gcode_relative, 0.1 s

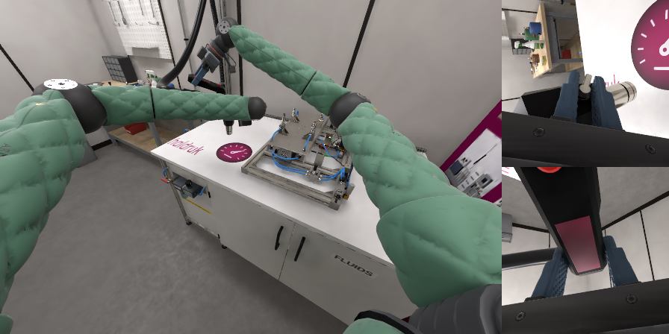R 927 15 453, 6 70 -71, -100 -1 -10, 41. L 950 -149 282, 87 20 -45, -46 0 -89, 16. Camera 154 -24 602, 76 -19 -63, -24 -97 0

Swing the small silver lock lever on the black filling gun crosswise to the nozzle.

T1 G91 G1 X0.0 Y-0.1 Z0.0 A0.0 B0.0 C0.0 S30.8
T2 G91 G1 X0.3 Y-0.1 Z-0.5 A-0.3 B-3.2 C0.2 S7.0
